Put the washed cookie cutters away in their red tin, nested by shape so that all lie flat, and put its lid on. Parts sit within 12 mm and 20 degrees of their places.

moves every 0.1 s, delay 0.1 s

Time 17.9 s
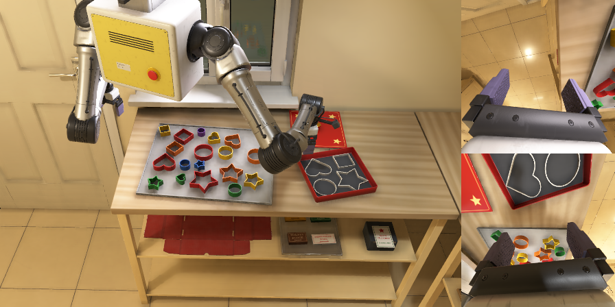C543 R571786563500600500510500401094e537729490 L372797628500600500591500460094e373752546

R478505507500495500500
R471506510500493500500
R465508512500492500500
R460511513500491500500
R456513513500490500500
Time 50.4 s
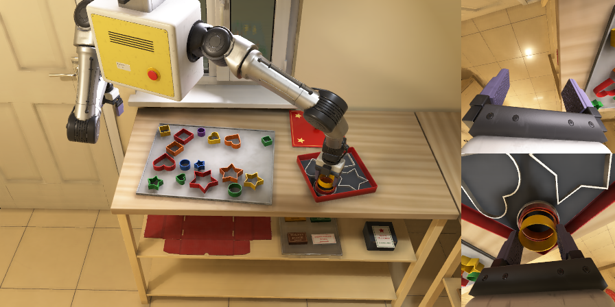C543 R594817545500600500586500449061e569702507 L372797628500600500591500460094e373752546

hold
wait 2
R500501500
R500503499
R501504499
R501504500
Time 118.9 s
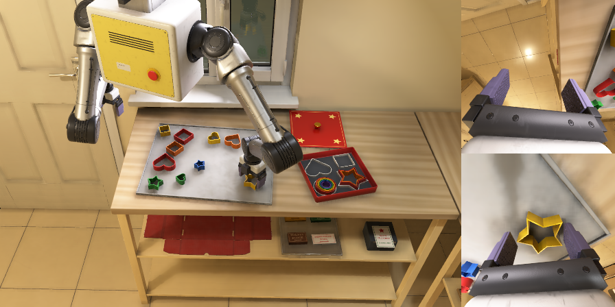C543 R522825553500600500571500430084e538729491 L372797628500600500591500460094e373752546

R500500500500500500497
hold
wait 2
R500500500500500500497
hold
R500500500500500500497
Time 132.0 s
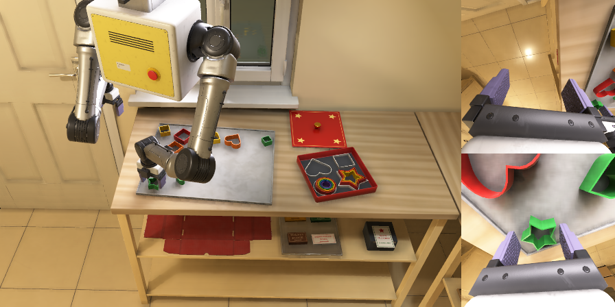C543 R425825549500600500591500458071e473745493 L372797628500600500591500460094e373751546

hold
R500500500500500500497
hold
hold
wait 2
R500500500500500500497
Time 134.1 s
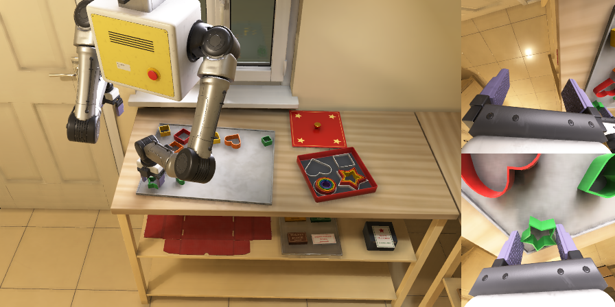C543 R425823549500600500591500458059e473744492 L372797628500600500591500460094e373751546

R516476500500501500500
R529480501500502500500
R541487502500502500500e531497490
R548494502500502500500
R553499502500502500500
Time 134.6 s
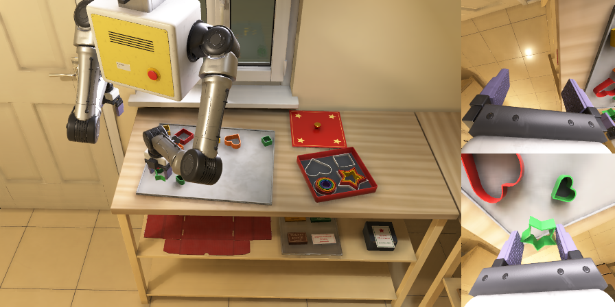C543 R436812549500600500590500456059e480740486 L372797628500600500591500460094e373752546

R553501501500502500500
R553501501500502500500
R553500503500502500500
R552499504500502499500e542494501
R550499503500502499500e542492502
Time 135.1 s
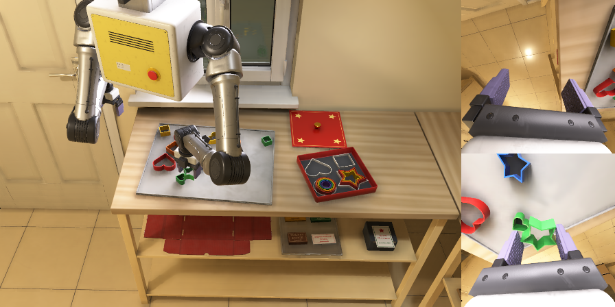C543 R464812550499600500588501453059e502737483 L372797628500600500591500460094e373752546

R551500502500502500500e542490503
R551502502500502500500e542488504
R552502502500503499500
R551501502
R550500501500502500500
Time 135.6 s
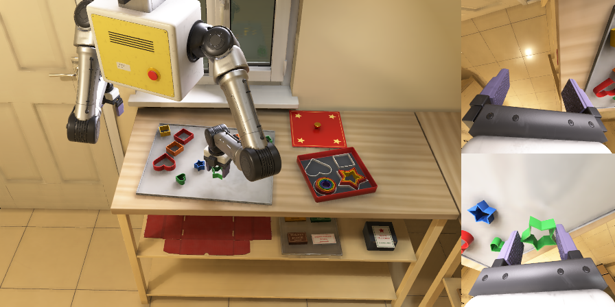C543 R491812552500600500586500449059e524732485 L372796628500600500591500460094e373752546

R551500501500502500500
R552500502500502500500
R553500503500502500500
R552500503500502500500
R551500502500502500500e535475515
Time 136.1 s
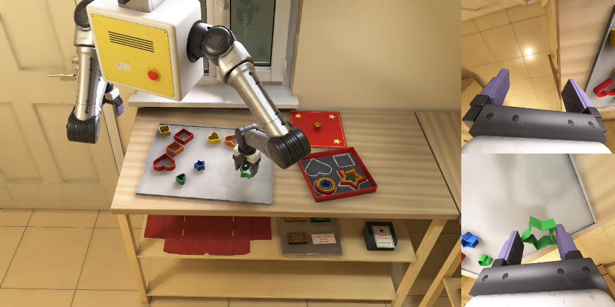C543 R519812553500600500584500446059e545721490 L372797628500600500591500460094e373752546

R550500501500502500500
R552499501500503499500
R552499501
R552500501500502500500
R552501502500502500500
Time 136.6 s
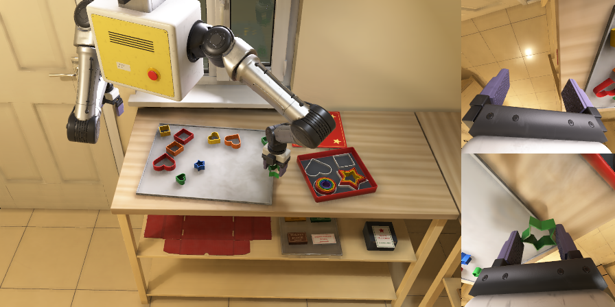C543 R546812553500600500582500442059e561707498 L372797628500600500591500460094e373752546

R552501503500502500500
R552500503500502500500
R552499502500502500500
R551500500500502499500
R551500500500502499500
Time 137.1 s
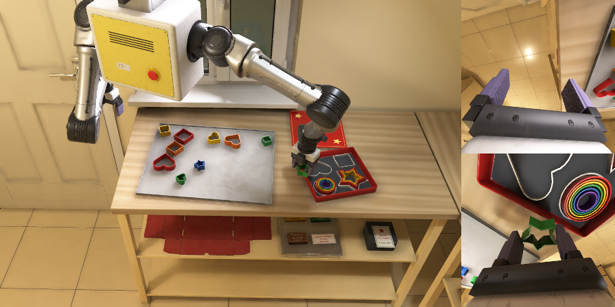C543 R574812555500600500579500439059e571698508 L372797628500600500591500460094e373752546

R551501500500502500500
R552501501500502500500
R549501501500502500500
R545501501500502500500
R539501502500502499500
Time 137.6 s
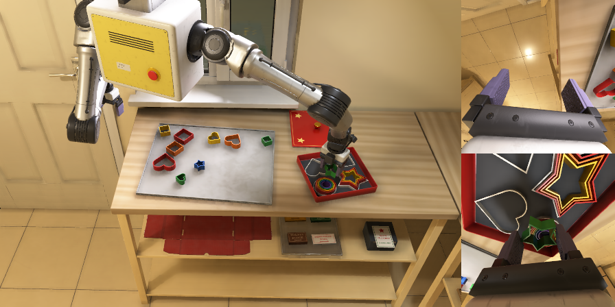C543 R602812555500600500577500436059e572703512 L372797628500600500591500460094e373752546

R534503502
R527506501499501500500
R521508501499501500500
R513509501
R506508500
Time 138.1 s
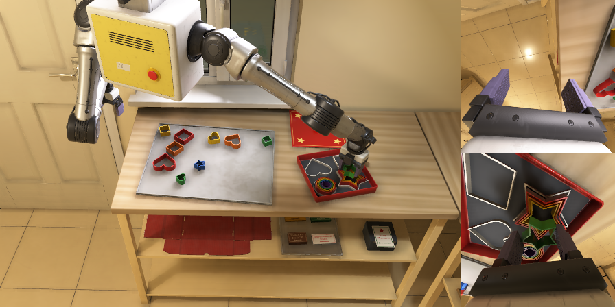C543 R619815556500600500575500434059e570715517 L372797628500600500591500460094e373752546

R502506500
R501504500
R500502500
R499501500
hold
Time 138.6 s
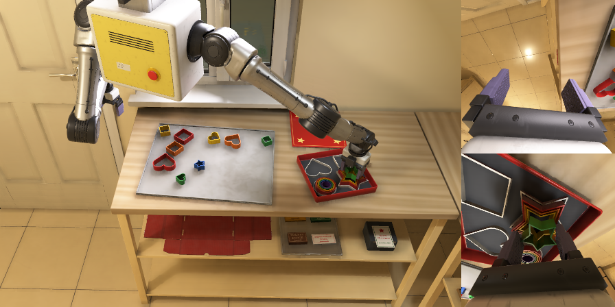C543 R620817556500600500575500434059e569719519 L372797628500600500591500460094e373752546

hold
hold
R500501500
R500504501
R500505501
R500505501
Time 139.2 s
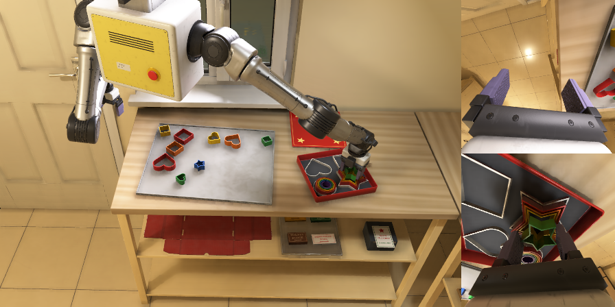C543 R620819556500600500575500434059e569719519 L372797628500600500591500460094e373752546

R500505500
R500506500
R500506500
R500505500
R500505500
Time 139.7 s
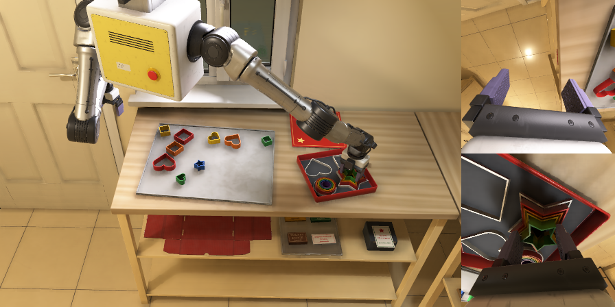C543 R620821556500600500575500434059e568722521 L372797628500600500591500460094e373752546

R500505500
R499504500
R500502500
R500501500
hold
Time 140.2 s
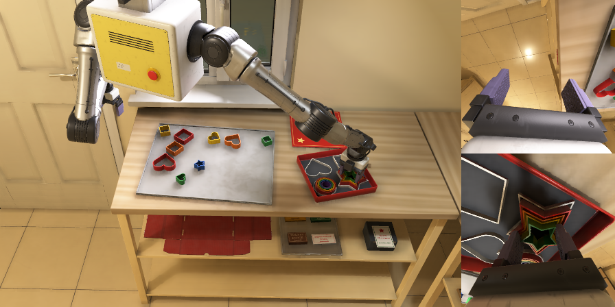C543 R620823556500600500575500434059e567724522 L372797628500600500591500460094e373752546

hold
hold
R500500500500500500510
hold
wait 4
R501497500
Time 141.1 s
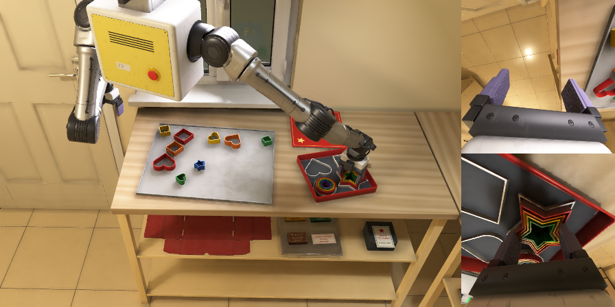C543 R620823556500600500575500434069e567725522 L372797628500600500591500460094e373752546

R500493500
R499486500
R497479501
R489479502
R475484503
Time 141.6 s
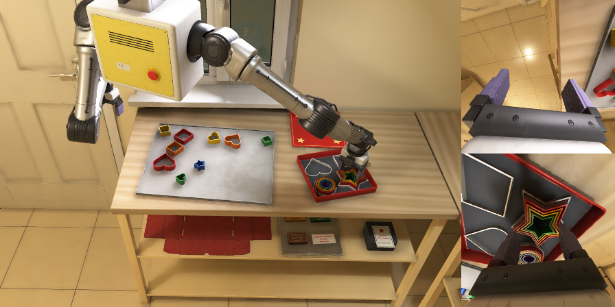C543 R619816556500600500575499434069e569719519 L372797628500600500591500460094e373752546

R461491504500499501500
R453496506
R450499507500499500497
R448500507501498500500
R447501507
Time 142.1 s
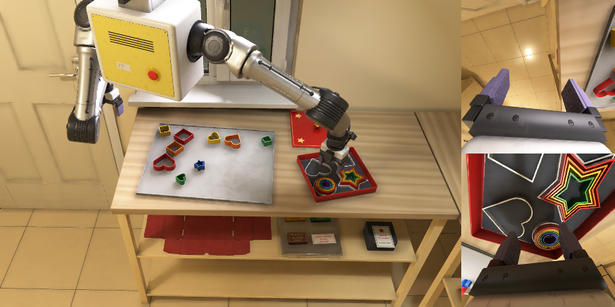C543 R597813559501600499576499435069e572705512 L372797628500600500591500460094e373752546

R448501505500499501497
R449500505500499501497
R449500505500498501497
R449501505500498500497
R449502506500499500497
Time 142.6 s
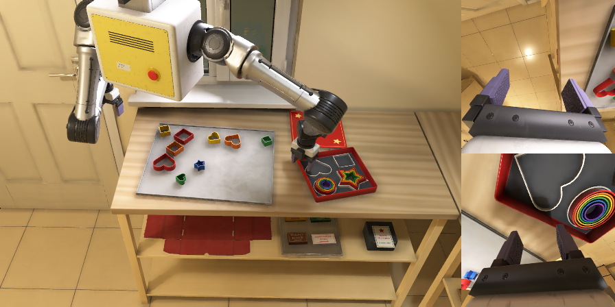C543 R569813562500600500578500438060e570705509 L372797628500600500591500460094e373752546

R449501506500499500497
R450501506500498500497
R450501505
R449500505500499501500
R448500505500499501500
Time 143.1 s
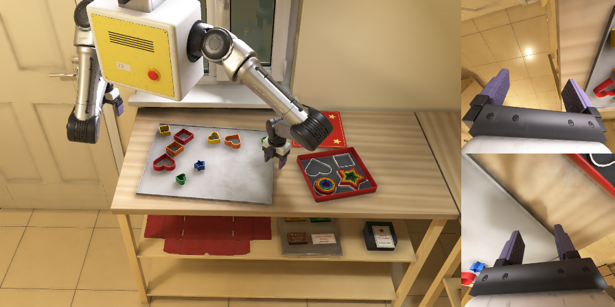C543 R542814565501600500580500439055e560717503 L372797628500600500591500460094e373752546

R448501506500498500500
R448501506
R448500506500499500500
R449500505500498501500
R449500505
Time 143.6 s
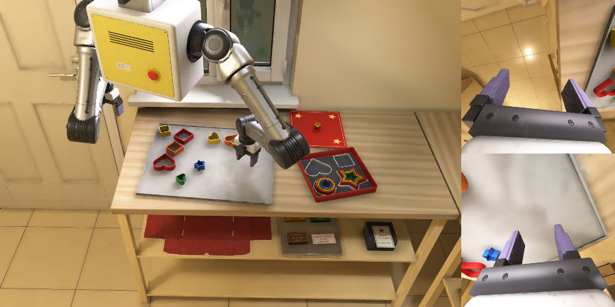C543 R514814568500600500581500441055e545733499 L372797628500600500591500460094e373752546

R450499505500499500500
R449499505500499500500
R451499505500498500500
R455500505
R460501505500499500500
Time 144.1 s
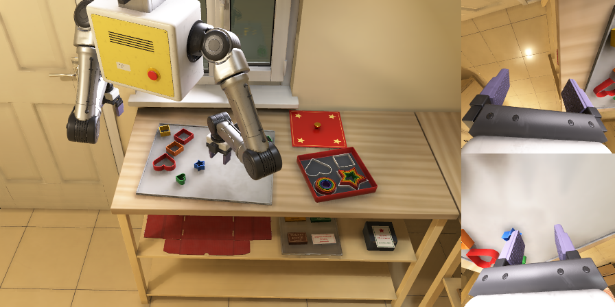C543 R488813571500600500583500444055e525746500 L372797628500600500591500460094e373752546

R465502504500499500500
R471505503
R476508503
R483509502e489507506
R490508501
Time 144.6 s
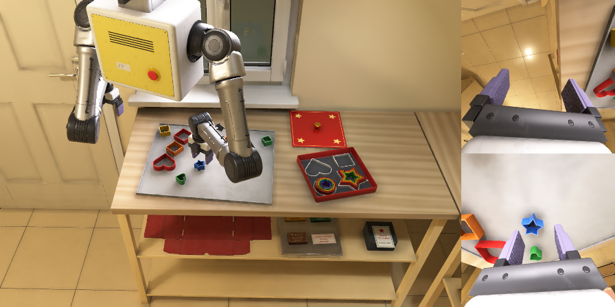C543 R471816573500600500583500445055e510753502 L372797628500600500591500460094e373752546

R497507500
R499505500
R499503501
R499502500500499500500
hold
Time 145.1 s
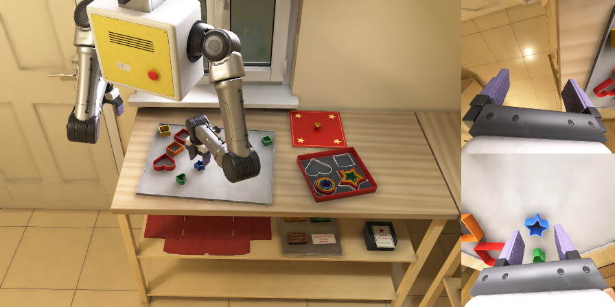C543 R470819573500600500583500445055e509755504 L372797628500600500591500460094e373752546

hold
hold
R500503501
R500506501
R500508501
R500510501
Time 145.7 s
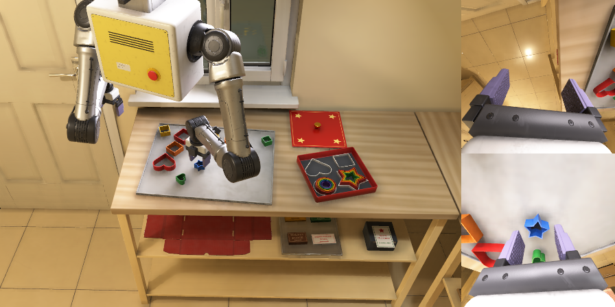C543 R470820573500600500584500445055e509755504 L372797628500600500591500460094e373752546

R499510501
R499508500
R500506499
R501504499
R500502500
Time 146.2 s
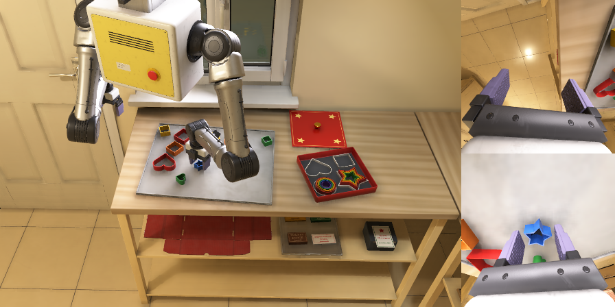C543 R469825574500600500584500445055e508756505 L372797628500600500591500460094e373752546

R500501500
R500501500
R500501500500500500497
R500500500
hold
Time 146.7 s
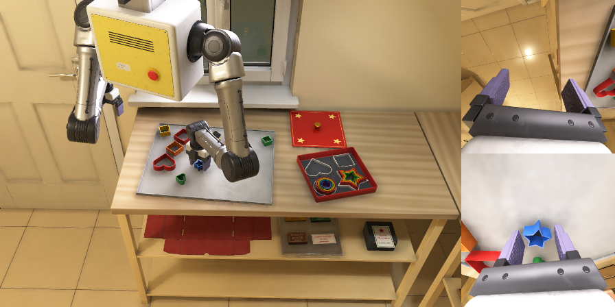C543 R470825574500600500584500445055e508756505 L372797628500600500591500460094e373752546

R500500500500500500497
R500500500500500500497
hold
R500500500500500500497
hold
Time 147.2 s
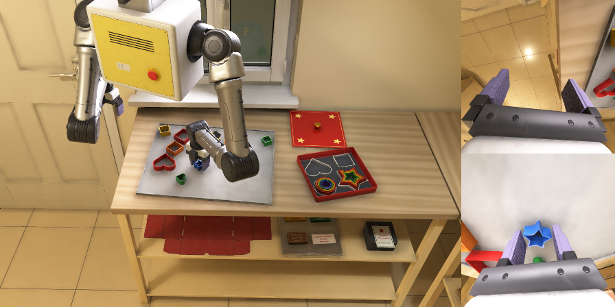C543 R469825574500600500584500445049e508756505 L372797628500600500591500460094e373752546

R500500500500500500497
hold
R500500500500500500497
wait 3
R500495500
R500489499
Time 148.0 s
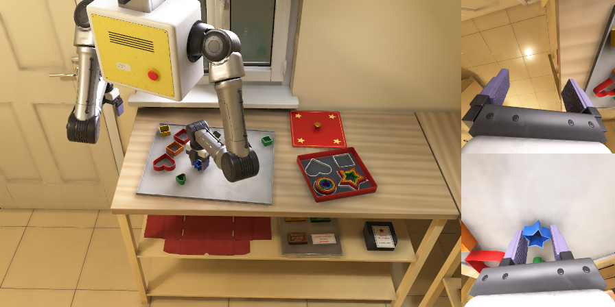C543 R470825574500600500584500445043e508756505 L372797628500600500591500460094e373752546

R501482499
R503477499
R515476499500498500500
R529479497500497500500
R543487495500496500500e541484496
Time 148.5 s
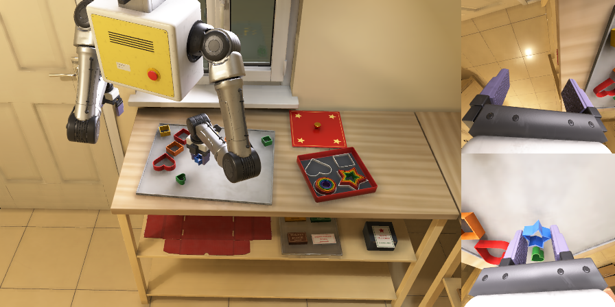C543 R472816573500600500584500446043e511754503 L372796628500600500591500460094e373752546

R550494494500496500500e548479497
R553499494500495500500
R552500494500495500500
R551500494500495500500
R551500494500496500500
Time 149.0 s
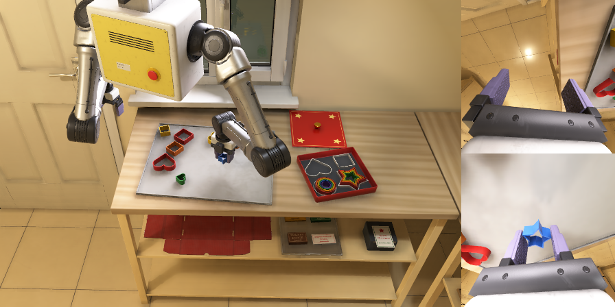C543 R497812570500600500588500453043e534742501 L372797628500600500591500460094e373752546

R551500494500496500500
R551500494500495500500
R551500494500495500500
R552500493500495500500
R552501493500495500500
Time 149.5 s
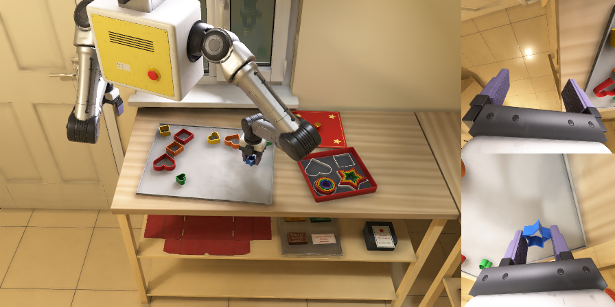C543 R525812567500600500592500461043e555725503 L372797628500600500591500460094e373752546

R552501495500496499500
R552500496500496499500
R552499496500495500500
R553499495500495500500
R553499494500495500500
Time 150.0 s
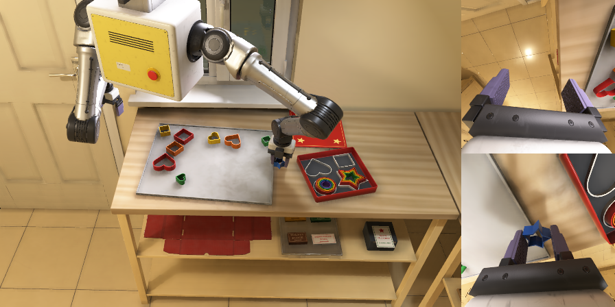C543 R553812564500600500595500469043e569708509 L372797628500600500591500460094e373752546

R551500493500495500500
R552501492500495500500
R552501492500496500500
R552500493500496500500
R552499493500495499500
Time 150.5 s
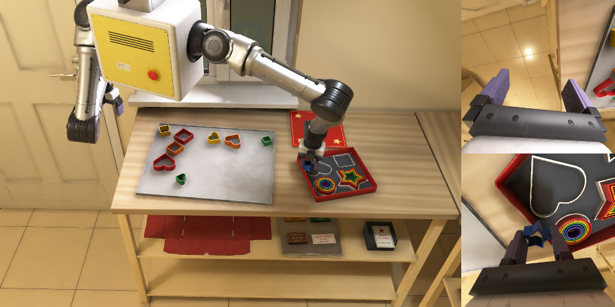C543 R581813560500600500597500478043e575698515 L372797628500600500591500460094e373752546

R551500494499495499500
R548501495499495500500
R545501497500496500500
R539501496500496500500
R534503496500497499500
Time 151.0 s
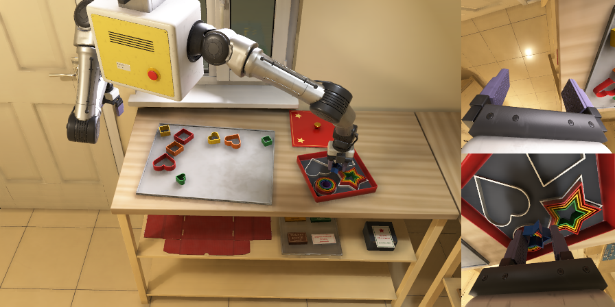C543 R607813557500600500599500486043e575703517 L372796628500600500591500460094e373752546

R528506496500497499500
R521508497
R513508498
R506508499500499500500
R502506499
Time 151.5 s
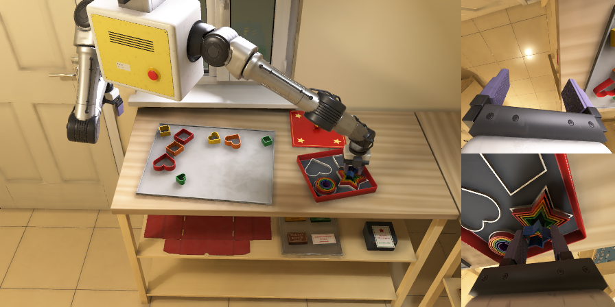C543 R620815556500600500599500489043e572713520 L372797628500600500591500460094e373752546

R501504500
R501502500
R500502500
hold
hold
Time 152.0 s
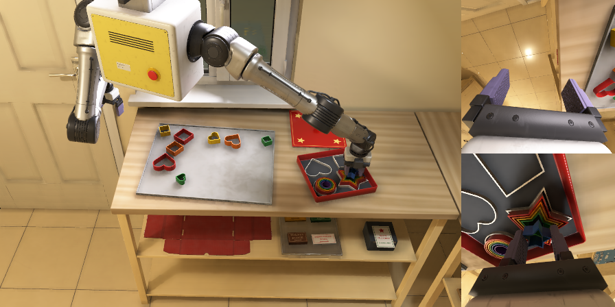C543 R621818555500600500600500490043e571716521 L372797628500600500591500460094e373752546

hold
R500501500
R499504500500501500500
R499506500
R499505501500501500500
R500504501
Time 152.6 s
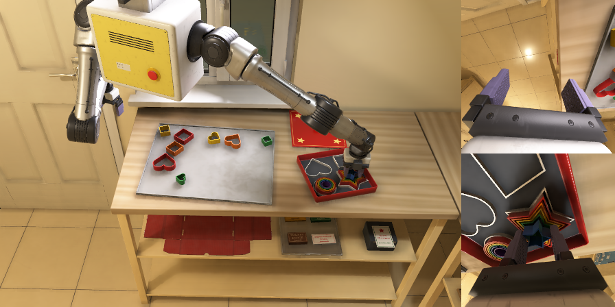C543 R621819555500600500599500489043e571717522 L372797628500600500591500460094e373752546

R500505500
R500506499
R500505500
R500504501
R500505500
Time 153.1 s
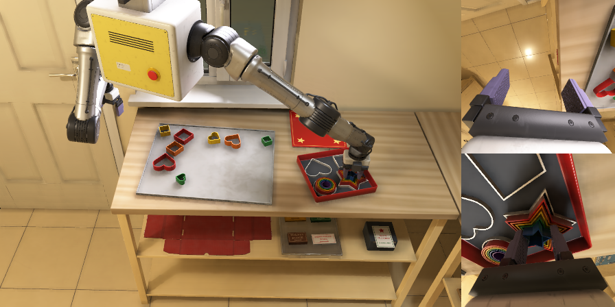C543 R621822556500600500599500489043e570720523 L372797628500600500591500460094e373752546

R500505499
R500503500
R501501500
hold
hold
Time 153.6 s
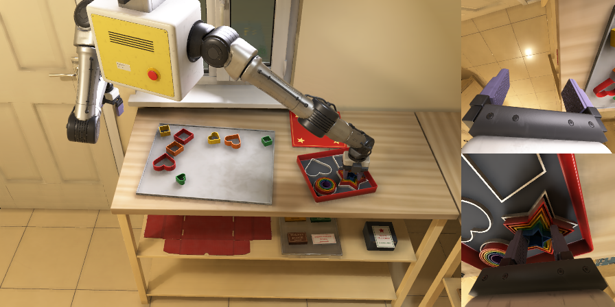C543 R621824556500600500599500489043e569722524 L372797628500600500591500460094e373752546

hold
R500500500500500500510
hold
hold
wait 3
R500497500
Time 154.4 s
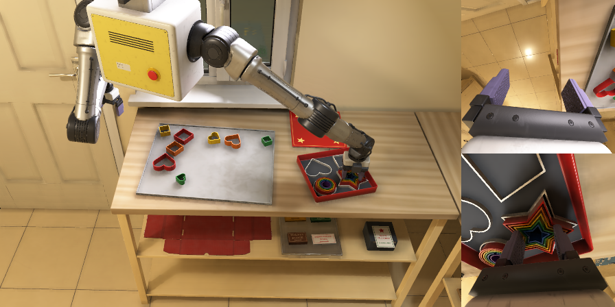C543 R621824556500600500599500489053e569722524 L372797628500600500591500460094e373752546

R500492500
R499485501
R496478502
R487477505500501500500
R472483511500503500500
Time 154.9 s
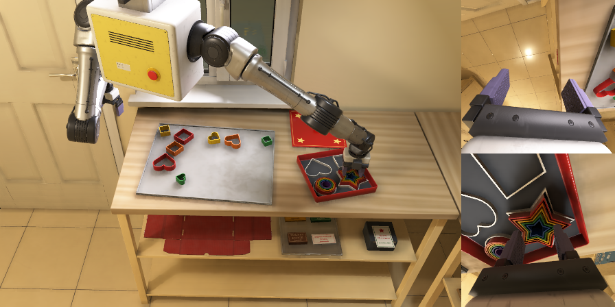C543 R620818556500600500599500489053e571716521 L372797628500600500591500460094e373752546

R459492515500504500500
R452499517500505500500
R450502518500505501521
R449502518500505501500
R449501518500505501500
